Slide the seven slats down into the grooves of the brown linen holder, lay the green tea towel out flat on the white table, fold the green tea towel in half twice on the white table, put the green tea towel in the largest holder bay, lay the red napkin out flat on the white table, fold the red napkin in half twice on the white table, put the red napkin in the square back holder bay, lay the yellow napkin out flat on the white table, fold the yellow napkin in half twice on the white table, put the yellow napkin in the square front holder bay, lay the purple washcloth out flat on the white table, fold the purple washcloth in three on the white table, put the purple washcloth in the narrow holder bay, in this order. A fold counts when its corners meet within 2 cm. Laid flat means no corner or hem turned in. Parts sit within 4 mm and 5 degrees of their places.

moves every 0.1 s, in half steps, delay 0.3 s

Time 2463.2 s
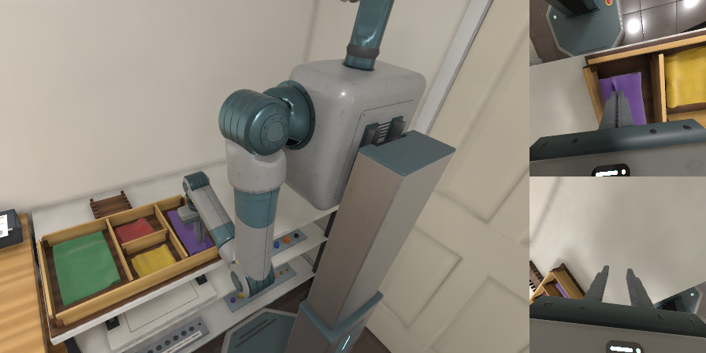C534 R522683505463593508590538480040e591571553 L465708441504600503418505443003e512661373

L504498501
L504500501
L506498502
L506498502
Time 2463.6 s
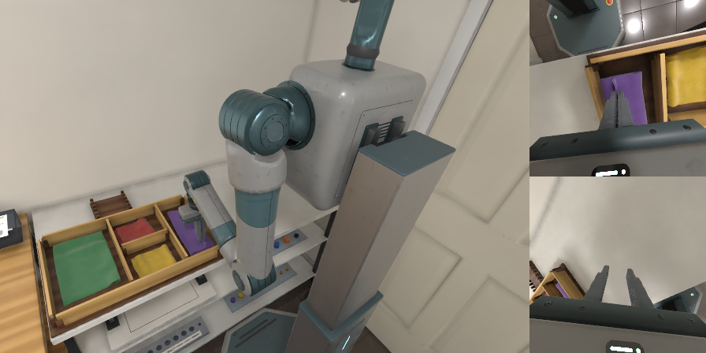C534 R522683505463593508590538480040e591572553 L466708442504600503418505443003e513661375

L506498502
hold
L506500499
hold
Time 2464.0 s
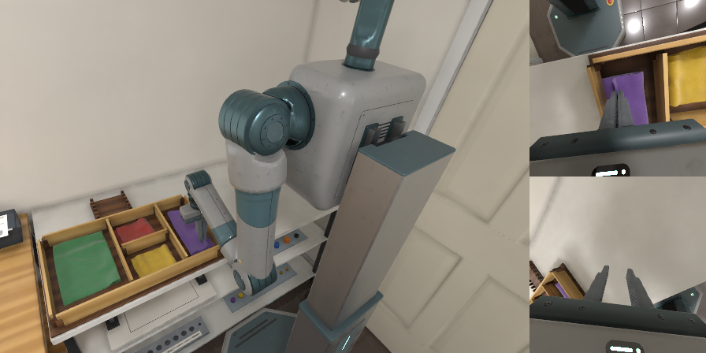C534 R522683505463593508590538480040e591572553 L466708442504600503418505443003e514661375

L503500500
hold
hold
hold
